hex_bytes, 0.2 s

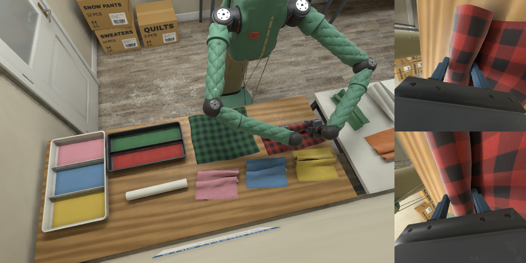R 536 1236 585, -12 79 60, 16 61 -77, 53. L 752 1235 630, -13 79 61, 16 62 -77, 52. Base. Camera 1272, 1 90 43, 100 -1 0

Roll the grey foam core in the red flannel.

7FA7F98018008008006478017FA8027FA8088035C1800800800
